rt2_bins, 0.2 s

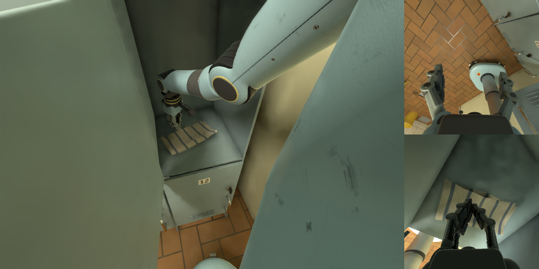R 488 -498 765, 5 -9 -100, -7 -99 8, 0. L 501 241 898, 0 0 -100, 0 -100 0, 104. Camera 112 -71 1261, 35 -62 -70, -87 -50 0

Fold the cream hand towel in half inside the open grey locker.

0 130 131 129 132 127 101 254 128 128 128 128 128 128 0
